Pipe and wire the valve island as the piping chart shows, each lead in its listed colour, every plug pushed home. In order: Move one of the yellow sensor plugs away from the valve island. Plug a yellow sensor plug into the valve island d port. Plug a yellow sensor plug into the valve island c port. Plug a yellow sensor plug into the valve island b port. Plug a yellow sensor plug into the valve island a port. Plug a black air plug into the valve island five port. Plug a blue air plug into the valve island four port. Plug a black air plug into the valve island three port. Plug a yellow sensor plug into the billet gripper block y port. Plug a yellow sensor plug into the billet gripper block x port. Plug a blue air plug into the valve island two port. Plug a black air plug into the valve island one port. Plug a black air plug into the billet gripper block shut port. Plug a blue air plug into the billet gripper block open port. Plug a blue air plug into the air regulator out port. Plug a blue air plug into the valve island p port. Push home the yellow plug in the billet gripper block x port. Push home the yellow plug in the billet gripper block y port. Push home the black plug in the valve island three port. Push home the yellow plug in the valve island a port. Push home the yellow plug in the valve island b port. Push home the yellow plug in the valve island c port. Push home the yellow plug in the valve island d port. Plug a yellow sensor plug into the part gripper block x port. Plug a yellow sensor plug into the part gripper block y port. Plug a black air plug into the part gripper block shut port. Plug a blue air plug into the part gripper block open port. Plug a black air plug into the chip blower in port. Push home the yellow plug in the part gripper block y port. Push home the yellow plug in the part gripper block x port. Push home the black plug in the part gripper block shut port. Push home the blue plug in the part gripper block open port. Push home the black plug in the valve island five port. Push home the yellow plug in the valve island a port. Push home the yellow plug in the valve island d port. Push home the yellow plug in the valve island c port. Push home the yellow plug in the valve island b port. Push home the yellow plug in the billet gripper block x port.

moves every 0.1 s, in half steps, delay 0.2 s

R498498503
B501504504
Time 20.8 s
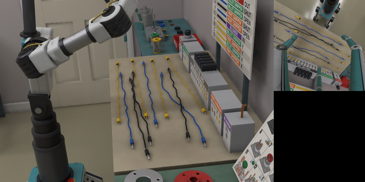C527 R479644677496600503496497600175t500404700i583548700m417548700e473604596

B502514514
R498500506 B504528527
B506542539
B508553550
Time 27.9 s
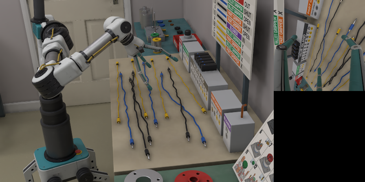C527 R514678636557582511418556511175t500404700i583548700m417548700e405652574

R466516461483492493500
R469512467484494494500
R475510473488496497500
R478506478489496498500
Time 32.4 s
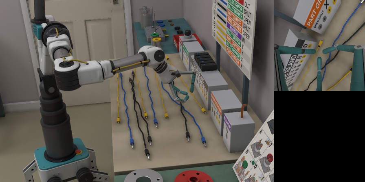C527 R552708625562579500422562493020t500483664i514508663m486508663e426647577

Rt500496503
Rm498501501
R497496501
R497496501
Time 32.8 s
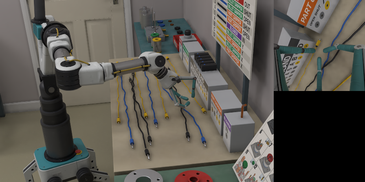C527 R552713625562578500422562493028t500479668i518510667m482510667e427647577

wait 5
R496498502
hold
hold
Rt500504504i499500504m501500504
Rt500523516i494498520m506497520
Rt500548521i489498536m509494536
Rt500568513i480495536m517489536
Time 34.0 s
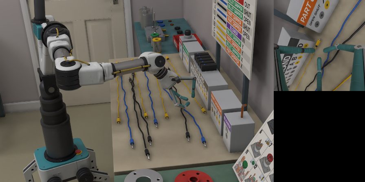C527 R552713625562578500422562493029t500479669i518510668m481510668e426647577

Rt500575490i481495523m516490523
Rt500551484i486496507m512493507
Rt500525487i493497500m507496500
Rt500502499i496498498m503499498
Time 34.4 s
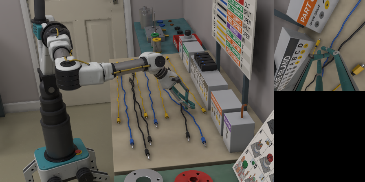C527 R552713625562578500422562493033t500551689i504509711m493503711e426647577

Rt500484511i500496489m507498489
Rt500455521i506497466m501503467
Rt500437520i513500443m489510450
Rt500442514i514502451m481515449
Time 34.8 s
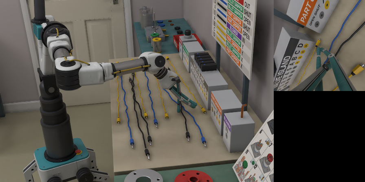C527 R552713625562578500422562493042t500570680i498508710m500496709e426647577

Rt500469504
Ri504504491m496508483
Rt500496499i503501494m497502496
hold
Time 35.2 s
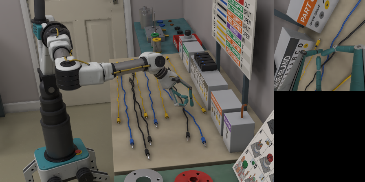C527 R552713625562578500422562493007t500504700i511507652m489506650e426647577

R502496501i500500495m500502499
R510498499
R526500498
R544504496
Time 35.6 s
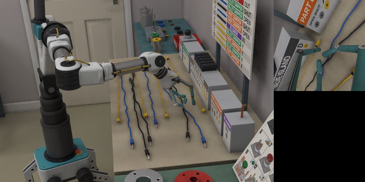C527 R552713625562578500422562493009t500500699i514508647m486508646e427647577

R558506493
R563508492
R558506493
R544502496
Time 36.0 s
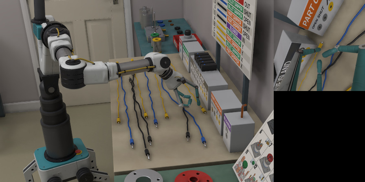C527 R559714624562578500422562493009t500500699i514508646m486508646e432647579

R526498498
R510496499
hold
hold
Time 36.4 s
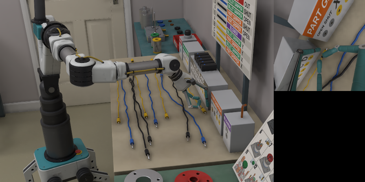C527 R568716623562578500422562493009t500500699i514508646m486508646e439646582

hold
R499504502
R498510503
R498522503
R497528505
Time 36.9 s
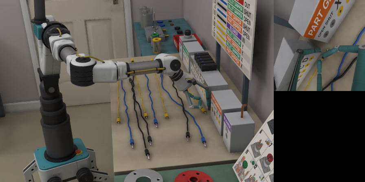C527 R569716623562578500422562493009t500500699i514508646m486508646e439646582

R497530505
R496526507
R492516509
R483506511
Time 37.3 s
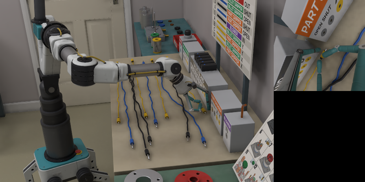C527 R569721623562578500422562493009t500500699i514508646m486508646e440646582

R476500510
R468498508
R464498503
R461496500
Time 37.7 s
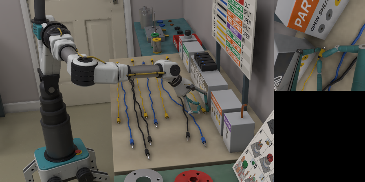C527 R567723625563578500422562493009t500500700i514508646m486508646e440646582

R466486501
R470472502
R476452501502502504500
R471438497501506510500e481502492
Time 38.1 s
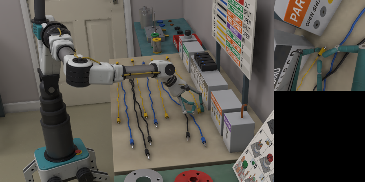C527 R561723624562578500422562493009t500499700i514508646m486508646e435646580

R450436493501510520500e483506493
R427442487500516529500
R409450485501520534500
R405454484500520536500
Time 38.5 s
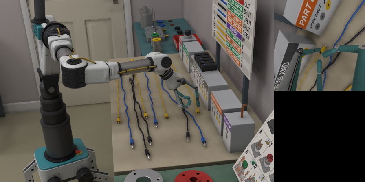C527 R556714624559581499419559496009t500500699i514508646m486508646e431646579

R418460486500518532500
R436468488499514526500
R461480493
R481490499499504509500
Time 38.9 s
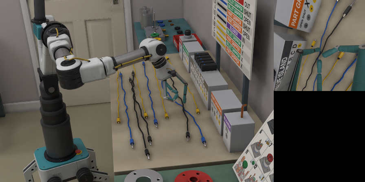C527 R539707620541591494409542506009t500500699i514508646m486508646e428646578

hold
hold
hold
R497496501t500495502i501501506m499501506
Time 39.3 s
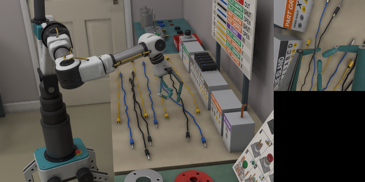C527 R534706619534594492407535509009t500500699i514508646m486508646e428646578

Rt500472507i513507528m487507528
Rt500446508i539522549m461522549
Rt500421500i556532545m444532545
Rt500447497i548527524m452528524
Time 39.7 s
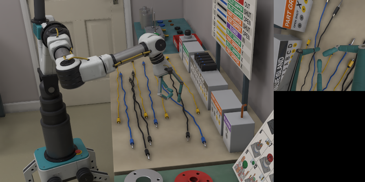C527 R534706619534594492407535509019t500491702i517510656m483510656e428646578

Rt500461492i525514506
Rt500483495i513507499m487508499
Ri507505499
Ri505503499
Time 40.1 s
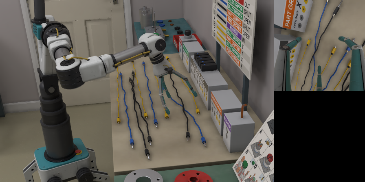C527 R534706619534594492407535509161t500415703i576544701m424544701e428646578

Rt500501500i500501500m500499500
R501498503i499499500m501499500
R502500504501500503500t500504500i496497500m504497500
R506502506501500506500t500504500i496497500m504498500
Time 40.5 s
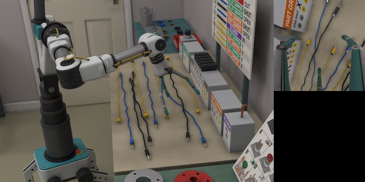C527 R534706619534594492407535509175t500405700i583548700m418547700e428646578

R507504507501498510500t500509500i492496500m508496500
R511506509501498510500t500506500i498499500m501499500
R512506511501498513500t500509502i487493503m513493503
R512506508501498513500t500500499i499499500m501499500
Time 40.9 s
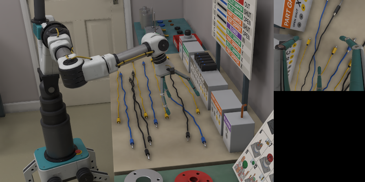C527 R535707620531595493405531509161t500413700i575544700m425543700e431645579

R511506509501498513500t500505499i495497499m506497499
R511508509501498513500t500508499i495497498m505497498
R512508511499498512500t500511500i492495499m508496499
R513506509501498513500t500512500i490494500m510494500
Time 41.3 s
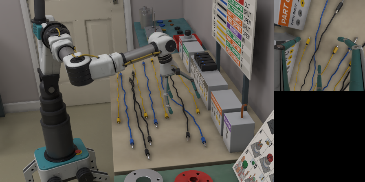C527 R537709621523597494403524508149t500418699i570540700m430540700e437645581

R513506509501500513500t500511500i490494500m510494500
R512506508501500513500t500511500i489494500m510494500
R512506508499498512500t500512500i490494500m510494500
R511506509499498512500t500511500i490494500m510494500
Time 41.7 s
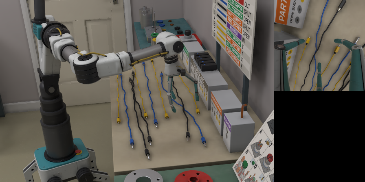C527 R539711623515599494402516507119t500434700i557533700m443533700e444644584

R512506511501498510500t500512500i489494500m510494500
R513508509501498513500t500512500i490494500m510494500
R513508509501498513500t500512498i489494497m511494497
R513508509501498513500t500512486i490494486m511494488
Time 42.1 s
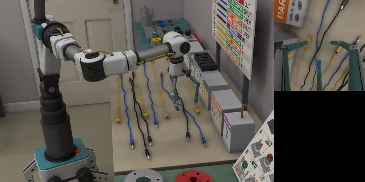C527 R541713624508600495401509506090t500449700i544525699m455526699e450644587

R511506509501498510500t500512475i490494477m510494478
R509504508501500510500t500512472i490494473m510494472
R506502506500500507500t500511482i491495482m508495480
R504502505501500506500t500511492i491495491m508495490
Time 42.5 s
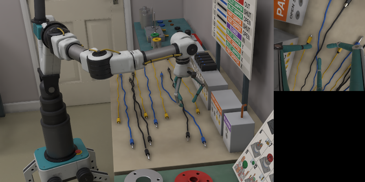C527 R543715626501600496400501505055t500466680i529517681m471517682e456644591

Rt500502498i497499498m503499499
R499498502t500511494i487493493m513493493
Rt500501500i499499500m501500500
Rt500507498i493496497m507496497
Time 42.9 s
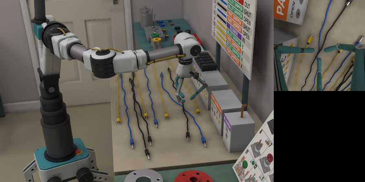C527 R544715626497600496400498505035t500476667i520512668m479512668e459644593

Rt500497503i505502503m496502503
hold
hold
R484496502i501501501
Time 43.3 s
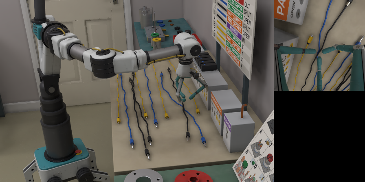C527 R544715626497600496400498505024t500481666i516509666m484509666e459644593

R471498500
R455498499
R448498499
R450498500
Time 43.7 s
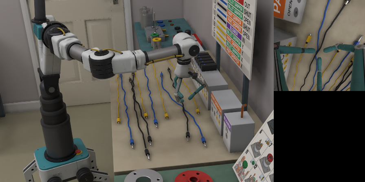C527 R541715626498600496400498505029t500479667i518511667m482510667e458644592

R458496498
R472496498
hold
hold
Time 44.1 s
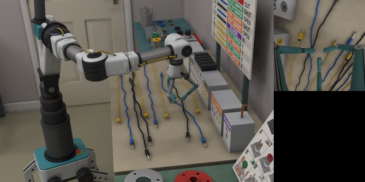C527 R534716626498600496400498505029t500479667i518511667m482510667e451644588

hold
hold
R504504501
R513514502500502500500
R528530502500506500500
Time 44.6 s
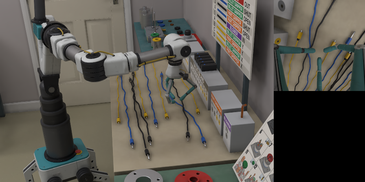C527 R533716626498600496400498505029t500479667i518511667m482510667e450644587

R539540500500508500500
R550544497500508500500
R555538496498506499500
R558528496498504499500
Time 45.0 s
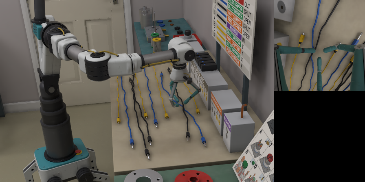C527 R538721625497600496400497508029t500479667i518511667m482510667e454645589

R557520495e548500537
R554514495
R548512496
R533514498
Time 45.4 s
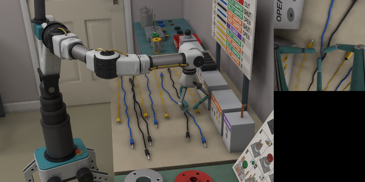C527 R549727624496600496401497511029t500479667i518511667m482510667e462646595

R520518499
R506520499t500498502
R500516500
hold
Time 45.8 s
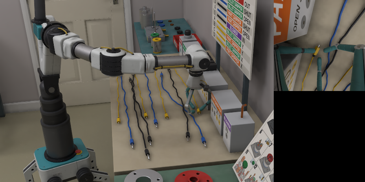C527 R555730624497600496401497511029t500479667i518511667m482510667e467646600

hold
hold
Rt500505500i496498500m504498501
hold
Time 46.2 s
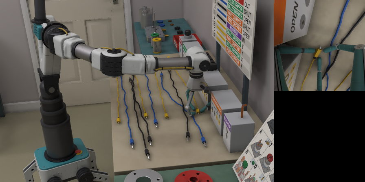C527 R555731624497600496401497511030t500478668i518511667m482510667e467646600

Rt500505500i496498500m504498500
Rt500501500i499500500m501500500
Rt500507496i492495495m509495495
Rt500514491i484490489m517489489
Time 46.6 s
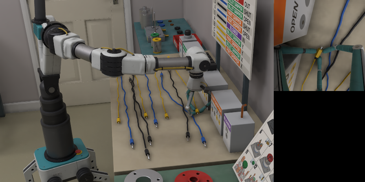C527 R555731624497600496401498511022t500483668i515509668m485509668e467646600

Rt500518488i480488486m520487485
Rt500512493i492493496m510491493
Rt500510496i500495503m503494500
Rt500507497i502497504m500496502
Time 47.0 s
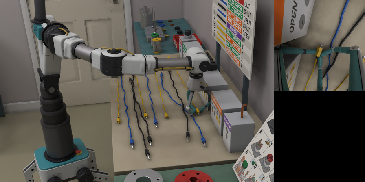C527 R555731624497600496401497511007t500486665i505506661m494506662e467647600

Rt500505498i503498503m498497502
Rt500503499i504498502m496498501
Rt500502499i505498502m495498501
R497492501t500502499i505499501m495499501
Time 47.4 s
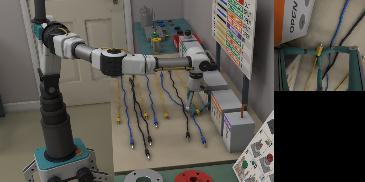C527 R555731624497600496401497511007t500487665i506506665m494505665e467647600

R497484501t500501500i504499502
R497476501i502499500
R496466502t500503499i498497499m502498499
R494460501t500505498i497497498
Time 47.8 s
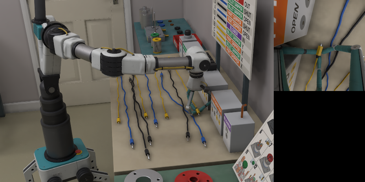C527 R555730624497600496401497511014t500486666i512507667m489506667e467646600

R496456502t500506497i496496498m504497498
R496460502
R498470503t500504498m502498499
R496482502i498496499m500499500
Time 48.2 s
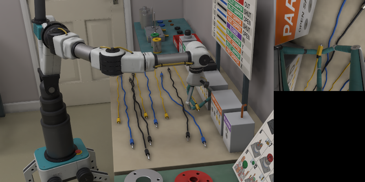C527 R555724624497600496401498511012t500487666i511507667m490505666e467645600

Rt500503499
Ri499496499m499500500
hold
Rt500503499i499497499
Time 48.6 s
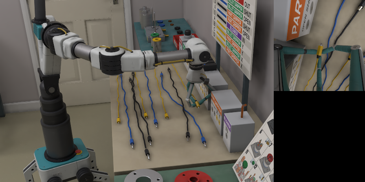C527 R555721624497600496401497511013t500487666i511507667m490505667e467644600

Rt500502499
hold
R492498502
R481496504
R459496504t500504498i498497498m501499499
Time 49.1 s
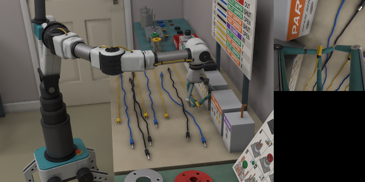C527 R555721624497600496401497511013t500486667i512507667m489506667e467644600

R438496502
R423496492500502500500t500503499
R421494474502504501500i497496498
R426494453502504501500
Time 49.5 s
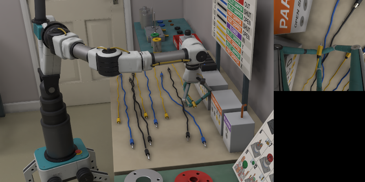C527 R550721624497600496401498511013t500487666i512507667m489506667e463644596

R433494431502506501500
R437498422
R444502419500506500500
R447508424500506500500i498497499m501500500
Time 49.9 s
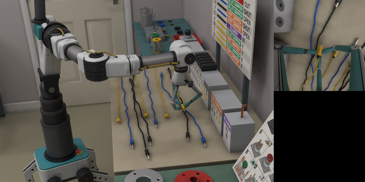C527 R537721617497600496401498513013t500486667i512507667m489505667e451645587

R453514430
R460520444499504502500
R469528460m499500500
R481530478t500502499
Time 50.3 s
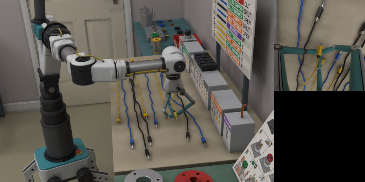C527 R528723603497600496401498516013t500487667i512507667m490506667e439645582

R492530490i498498499
R497526498t500501500i499499500
R499518502t500501500i500499500m501500500
Rt500499500i501500500m500501500
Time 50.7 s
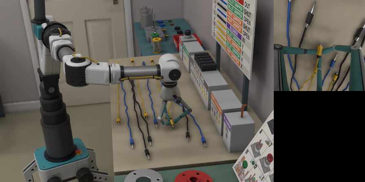C527 R524728598496600496402497517014t500487667i512507667m489506667e435645580

R496500502501500498500t500498500i502501500m499501500
Rt500497500i503501500m498501500
Rt500497500i503501500m497501500
Rt500494500i505502500m494503500
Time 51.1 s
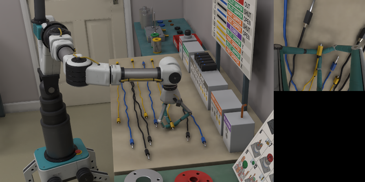C527 R524731598497600496402497517016t500485667i513508667m489507668e436645580

Rt500496500
Rt500497500
Ri501501500
hold
